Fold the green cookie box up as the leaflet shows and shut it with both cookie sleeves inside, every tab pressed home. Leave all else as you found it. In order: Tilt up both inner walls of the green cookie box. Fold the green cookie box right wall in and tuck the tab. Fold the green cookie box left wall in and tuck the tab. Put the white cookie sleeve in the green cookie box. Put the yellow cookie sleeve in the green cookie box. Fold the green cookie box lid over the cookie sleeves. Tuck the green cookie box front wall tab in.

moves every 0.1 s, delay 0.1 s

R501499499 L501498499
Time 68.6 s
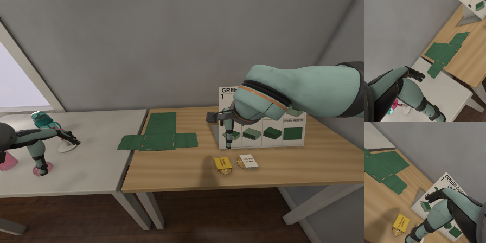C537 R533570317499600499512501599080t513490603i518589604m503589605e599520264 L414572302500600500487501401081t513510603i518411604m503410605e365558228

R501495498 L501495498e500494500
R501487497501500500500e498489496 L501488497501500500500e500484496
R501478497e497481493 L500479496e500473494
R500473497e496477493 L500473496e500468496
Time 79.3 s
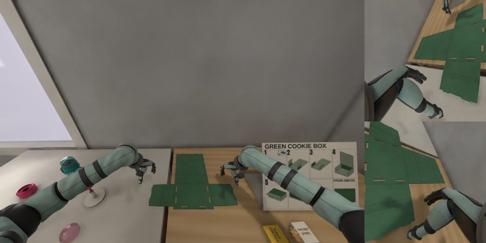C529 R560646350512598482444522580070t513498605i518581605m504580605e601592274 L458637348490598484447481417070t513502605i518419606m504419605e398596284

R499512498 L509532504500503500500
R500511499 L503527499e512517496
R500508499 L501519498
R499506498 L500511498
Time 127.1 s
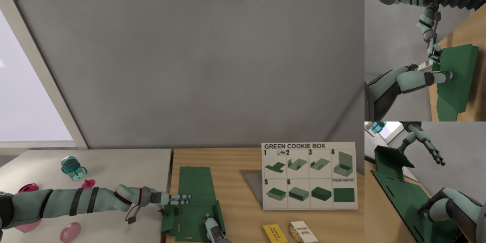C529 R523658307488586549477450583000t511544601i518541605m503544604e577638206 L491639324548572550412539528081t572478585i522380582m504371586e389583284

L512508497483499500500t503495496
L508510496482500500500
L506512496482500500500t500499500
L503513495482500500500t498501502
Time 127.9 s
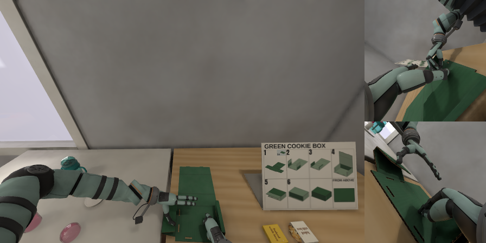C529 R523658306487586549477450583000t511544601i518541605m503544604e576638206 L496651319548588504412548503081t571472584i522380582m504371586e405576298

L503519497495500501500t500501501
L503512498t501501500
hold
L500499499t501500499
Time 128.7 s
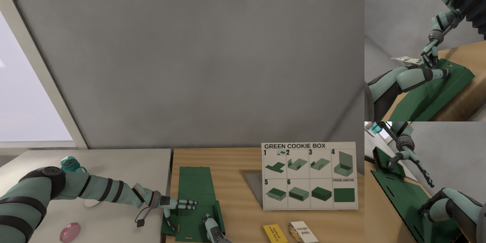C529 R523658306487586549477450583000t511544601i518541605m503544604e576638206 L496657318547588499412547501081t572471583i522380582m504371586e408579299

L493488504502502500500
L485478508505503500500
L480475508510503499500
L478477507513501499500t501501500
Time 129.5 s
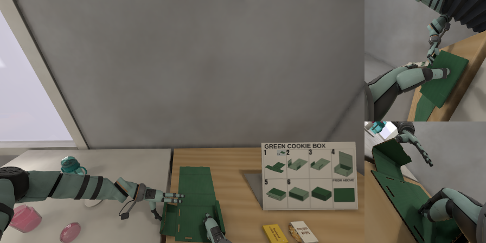C529 R523658306487586549477450583000t511544601i518541605m503544604e576638206 L482646324548584524412545518081t573472583i522380582m504371586e395571292

L497512501518500499500
L504514501517499499500
L504509501510499499500
L502502500504500500500
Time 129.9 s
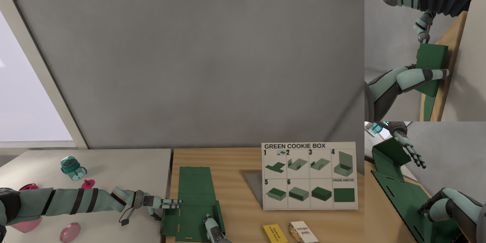C529 R523658306487586549477450583000t511544601i518541605m503544604e576638206 L481651325549575543413541528081t572472584i522380582m504371586e390582285

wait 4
L500499499
hold
L500499499
hold
hold
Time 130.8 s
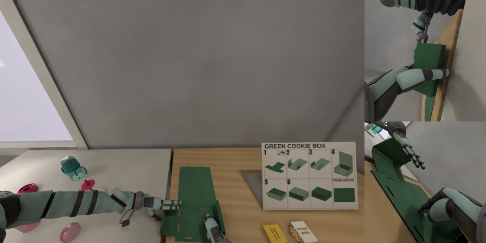C529 R523658306487586549477450583000t511544601i518541605m503544604e576638206 L481652325549575545413540529081t572472584i522380582m504371586e390583284

L509499499
L516498499499500500500
L515494499498500500500
L510490499496500500500
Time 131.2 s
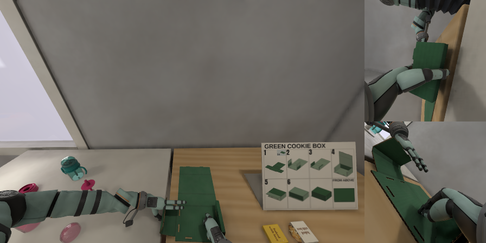C529 R523658306487586549477450583000t511543601i518541605m503544604e576638206 L485651325549575544413540529081t572474584i522380582m504371586e391585285

L510490499492500500500t499498500
L512492498489499500500
L514495497487499500500e516486518
L516499496485500501500e520486520
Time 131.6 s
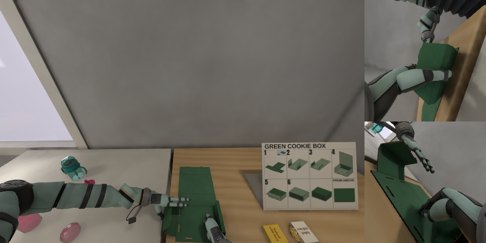C529 R523658306488586549477450583000t511543601i518541605m503544604e577638206 L489649324549580534413543524081t573478584i522380582m504371586e395580289

L516503495483500501500
L516505493481499501500
L515507493482499501500
L513509493483499501500
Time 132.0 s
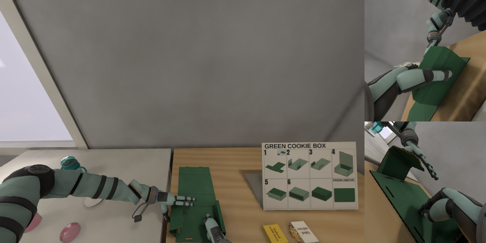C529 R523658306487586549477450583000t511543601i517541605m503544604e576638206 L495651321548587513412547513081t573478584i522380582m504371586e404575297

L509512494487499500500
L505513495491499500500
L502508497
hold
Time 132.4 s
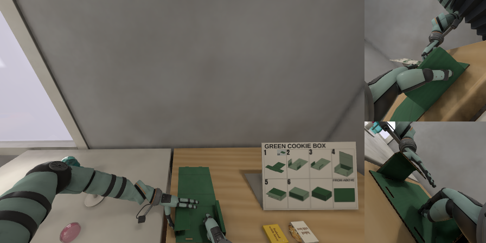C529 R523658306487586549478450583000t511543601i517541605m503544604e576638206 L497656319548588497412548505081t574477583i522380582m504371586e411576301

hold
hold
L501502498496498500500
L500505497491497500500
L500507497493498500500
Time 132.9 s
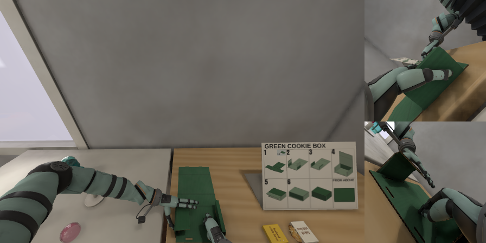C529 R523658306487586549477450583000t511543601i517541605m503544604e576638206 L497657318548588495412548503081t574477583i522380581m504371586e412577302

L501508497497499501500
L500506499500499504500
L498506500502499508500
L496507500502500510500
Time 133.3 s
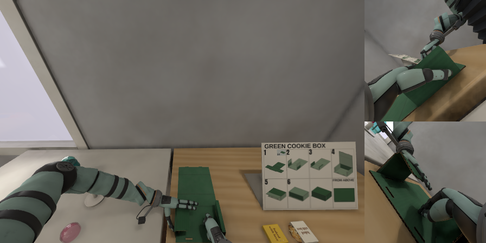C529 R523658306487586549477450583000t511543601i517541605m503544604e576638206 L497660318545588490411546499081t574476583i522379581m504371586e414577303

L495506500503500511500
R500505500 L495505501503500510500
L496505502504500507500t498499501
L497504501503500504500t499500501
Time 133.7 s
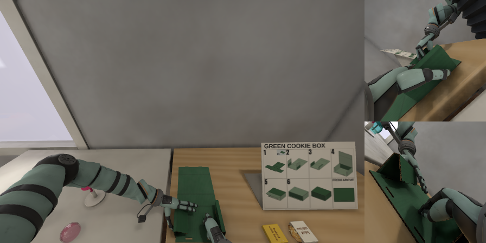C529 R523658306487586549478450583000t511543601i517541605m503544604e576638206 L494661318532595493405532501081t572473584i522380581m504371586e416572305

R500504500
L499502500
hold
R499502501 Lt499500501
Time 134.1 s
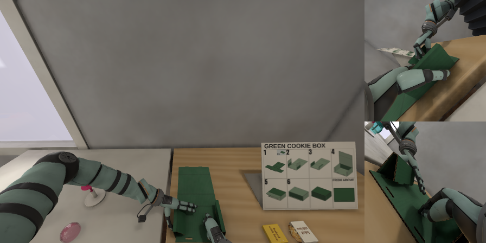C529 R523658306487586549478450583000t511543601i517541605m503544604e576638206 L494662319528596496404528501081t571473584i522380581m504371586e416571305

R497491503497500501500 L501502500
R494480503495501504500 L503502500t498500502
R490481499493502507500t503500500i500496498m501498499 L504502500
R488490493491502510500t503501500i500495498 L504502499
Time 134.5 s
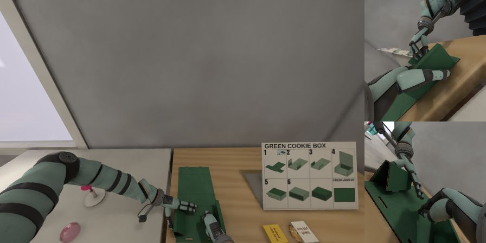C529 R521653307484588544480453586000t511543602i517541605m503544605e575638208 L495662318529596495404529501081t572474585i522380581m504371586e417571305

R488495491491502512500t503502500i499495498 L503502499
R487497491491502512500t502503499i499494498m500497499e496500503
R485499492491500512500t502504498e503500508
R484501494493499513500t503505498i499492497e503500507 Lt498500501
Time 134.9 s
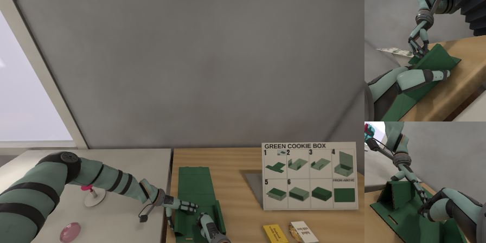C529 R515651303470590533490463592000t511543602i518540605m503543605e571639208 L495662318529596495404529501081t571474585i522380581m504371586e418571305

R482503497496497514500t502504499i498494498m501497499
R481503499498496514500t502505498i498494497m501496498
R484505499499497509500t502504499i498495498
R488507499t503508497i499492497m500495498 L501502500
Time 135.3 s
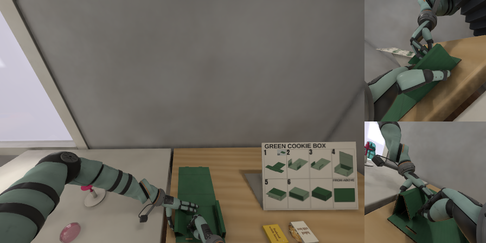C529 R506653302452584526493467594000t511542602i518540605m504543605e572639210 L495662318529596495404529501081t572474585i522380581m504371586e418571305

R490506499t503510496i499491496
R491504499t503508497i499492497e499500505
R493502499t503506498i499494497m501496498e502500508
R494502500t503505498e501500507
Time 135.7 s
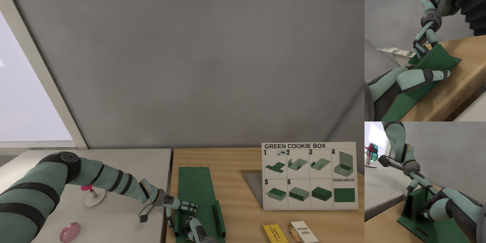C529 R502656302451583526493467594000t511543602i517540605m503543605e570639212 L496662318529596495404529501081t572474585i522380581m504371586e418571305

Ri500495498e500500505
Rt503507497i499495498
hold
Ri499494497
Rt504511495i499491496m501494497
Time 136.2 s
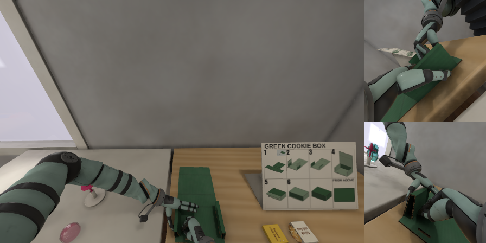C529 R500656302451583526493467594000t510542602i517539604m503543605e571639213 L495662318529596495404529501081t572475585i522380581m504371586e418571305

Rt504512495
Rt504513494i499490495
Rt505514493i501490495m500493496
Rt505513494
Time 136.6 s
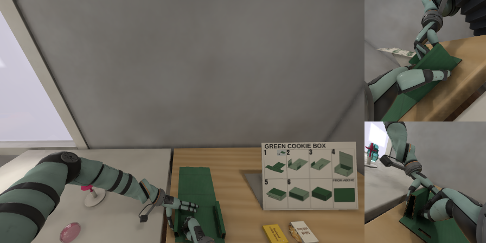C529 R500656302451583526493467594000t511542602i518538604m504543605e571639213 L495662318529596495404529501081t572475585i522380581m504371586e418571305

Rt503508497i499496498m500495498
Rt505516492i499489494m501492496
Rt505516493i499490495
Rt505519489i498487493m501491495
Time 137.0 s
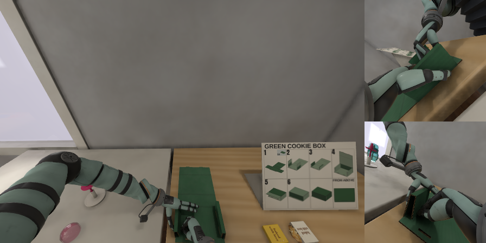C529 R500656302451583526493467594000t511543602i518537604m503543605e570639213 L495662318529596495404529501081t572475585i522380581m504371586e418571305

Rt505520489
Rt504515492i498491495m502492496
R500500499t505518490i498488494m502491496
Rt505520488i498487493m502490495
Rt502502500i499500500m501496499
Rt503500500i500501500m501497498
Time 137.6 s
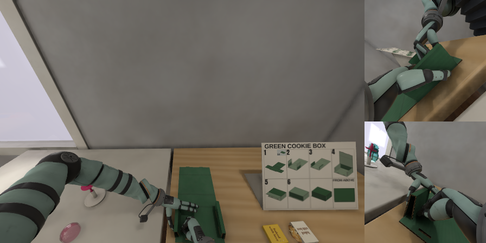C529 R500656302451583526493467594000t511545602i518536603m502543605e570639213 L495662318529596495404529501081t572475585i522380581m504371586e418571305

Ri499500500
Rt505520489i498487493m501490495
Rt507528481i498481488m502486493
Rt506522486i498485491m502489494
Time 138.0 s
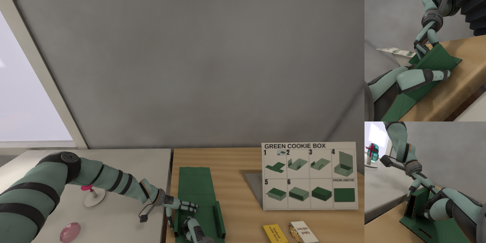C529 R500656302451583526493467594000t510544602i517537603m502543605e570639213 L495662318529596495404529501081t572475585i522380581m504371586e418571305

Rt505514492i499491495m502491496
Rt506523485i498485491m501488493
Rt506527480i498482488m501486492
Rt506521486i498486491m502489493
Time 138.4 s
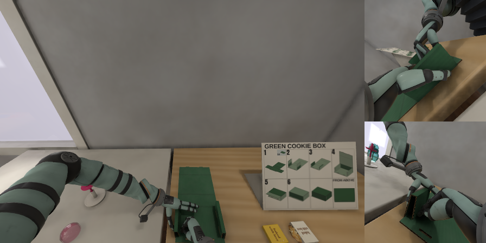C529 R500656302451583526493467594000t511547600i517535602m502543605e570639213 L496662318529596495404529501081t572475585i522380581m504371586e418571305

Rt505514491i499490494m502491495
Rt506520486i498486491m502488493
Rt507525481i498482488m501486492
Rt506526480i498481487m500486491
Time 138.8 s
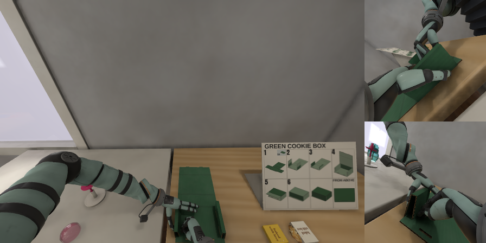C529 R500656302451583526493467594000t512549600i517535602m505543605e570639213 L496662318529596495404529501081t572475585i522380581m504371586e418571305

R499499500 L501502499499500500500
R497499499t507523482i498483488m501486492 L501503499497500500500
R497498499 L500503498497500501500
R496498499t507523482i498483488 L500503498497499501500
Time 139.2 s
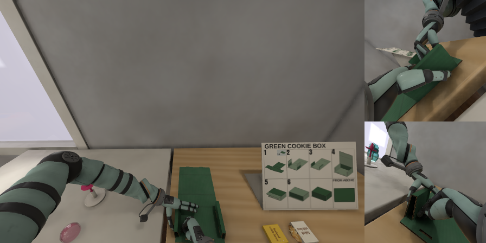C529 R499656302451583526493467594000t511551599i517533601m503542604e570640213 L495662318529596493404529501081t571475585i522380581m504371586e419570305

R496498500
R496498500 L501504498
R497499500 L501505497498500500500
R498500500 L501506496496500500500
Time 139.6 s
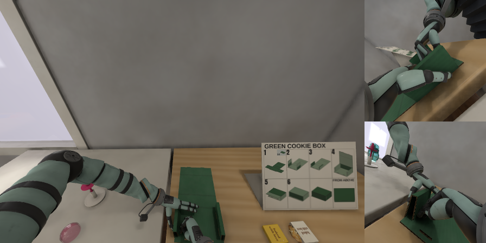C529 R499656302451583526493467594000t511551598i517532601m503542605e569640213 L495662318528595491404529500081t570477586i522380581m504371586e419570306

Ri498484489 L501508496495499501500
L501509496495499501500
R498501500 L501510497496500501500
hold
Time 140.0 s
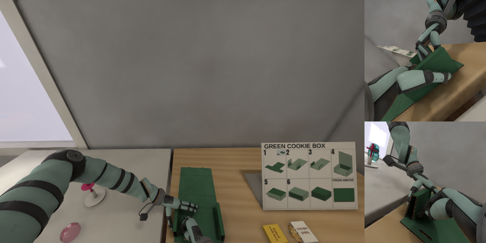C529 R499656302451583526493467594000t511551598i517533601m503542605e569640214 L495662318529595486404529499081t569478587i522380581m504371586e421570307

hold
hold
hold
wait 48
R499500501 L500507499501499501500
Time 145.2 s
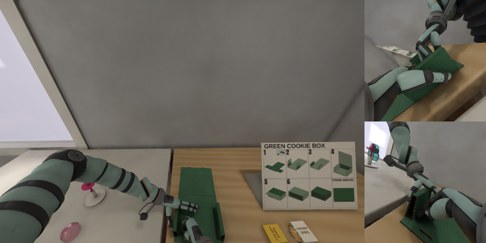C529 R499656302451583526493467594000t511551598i517533601m503542605e569640214 L495662318529595486404529499081t569478587i522380581m504371586e421570307

R499499501 L500504500505499501500
R498498501 L500502501505499501500
R498497500i498484489e503499505 L500501500504499501500
R497497500e505499508 L501501499
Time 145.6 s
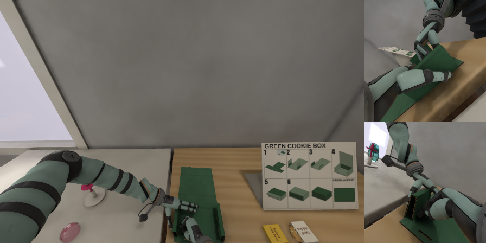C529 R498656302451583525493467594000t511551598i517533601m503541605e569640214 L495661318528596493404528501081t571477585i522380581m504371586e419570305

R497498500e504499507
hold
L501501499
hold
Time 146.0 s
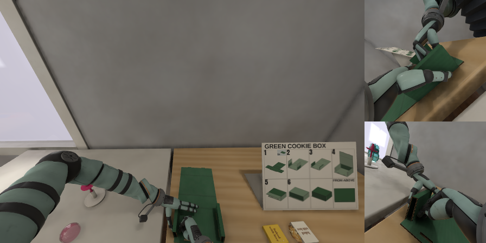C529 R498656302451583526493467594000t511551598i517533601m503541605e570639216 L495662318528596494404528501081t571477585i522380581m504371586e418570305

hold
Rt507522483
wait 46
R499499499
R498498499
hold
hold
L501502499
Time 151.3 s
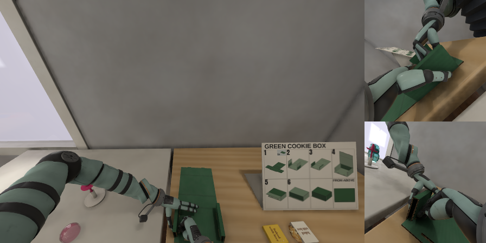C529 R497655302451583525493467594000t511551598i517533601m503541605e570639216 L495662318528596494404528501081t571477585i522380581m504371586e418570305

R499499500
L501504499
R499500499 L501505499
L501505499
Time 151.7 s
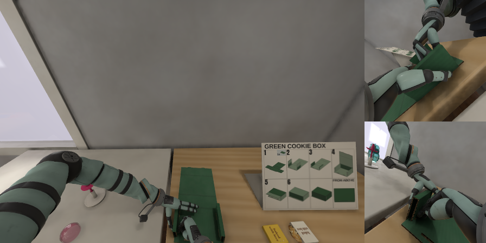C529 R497656302451583526493467594000t511551598i517533601m503541605e570640216 L495662318528596493404528501081t572477585i522380581m504371586e418570305

L501506500
R500499500 L500499500500500500500
hold
hold
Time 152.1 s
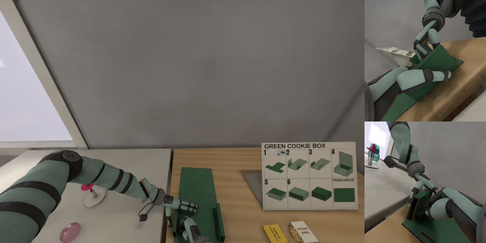C529 R497656302451583525493467594000t511551598i517533601m503541605e570639216 L495662318528596493404528501081t571477585i522380581m504371586e419570305

hold
hold
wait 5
L501504498501499500500
R501498499501500500500 L501507498
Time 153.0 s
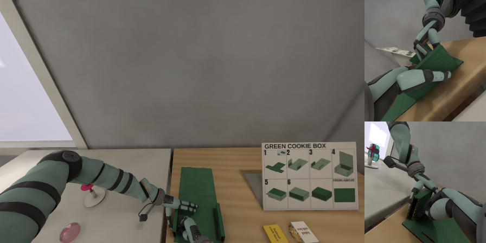C529 R497656302451583526493467594000t511551598i517533601m503541605e570639216 L495662318528596493404528501081t571477585i522380581m504371586e418570305

L501507498501499500500
hold
L500499500500500500500
hold
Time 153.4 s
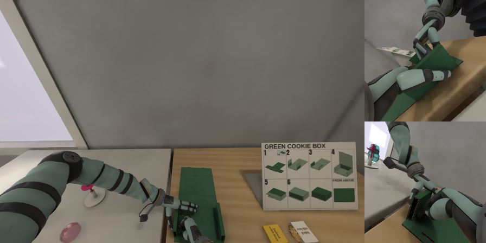C529 R497656302451583526493466594000t511551598i517533601m503541605e570640216 L495662319528596493404528501081t572476584i522380581m504371586e419571305

hold
hold
Lt498498501
L501500499
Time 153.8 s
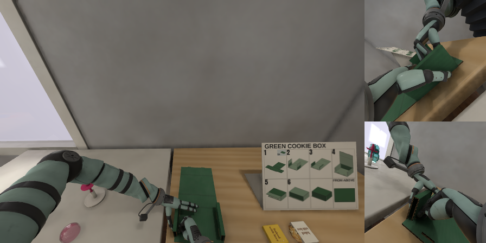C529 R497656302451583526493466594000t511551598i517533601m503541605e570639215 L495662318528596493404528501081t571476585i522380581m504371586e419570305

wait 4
R500498498 L502504498
R499498497 L503507497501499500500
R499498497 L502507497
R501499500 L501499500500500500500t497497502
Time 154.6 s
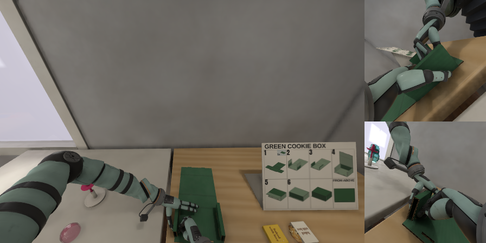C529 R497655302451583526493466594000t511551598i517533601m503541605e570639215 L496662318528596493404529501081t572477585i522380581m504371586e419571305

hold
R500499500 L501500500
hold
hold
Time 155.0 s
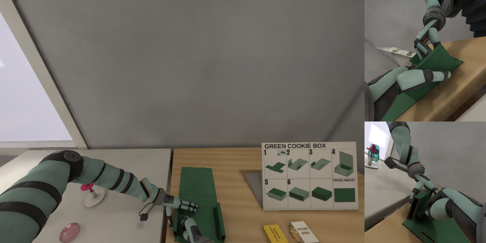C529 R497655302451583526493466594000t511551598i517533601m503541605e570639215 L495662318528596492404529501081t571477586i522380581m504371586e419570305

hold
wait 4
R499499499 L500504498501499500500
R498500500 L499508498502499501500
L499508498
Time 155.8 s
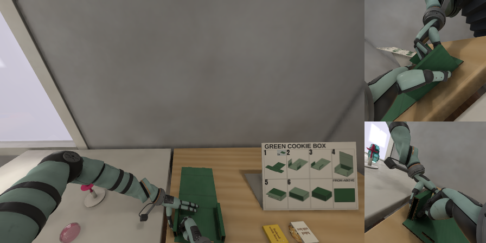C529 R497656302451583526493466594000t511551598i517533601m503541605e570639215 L495662318528596493404528501081t572476585i522380581m504371586e419570305

L500508498501499500500
R500499500 L500499500500500500500
Rt507523482
hold
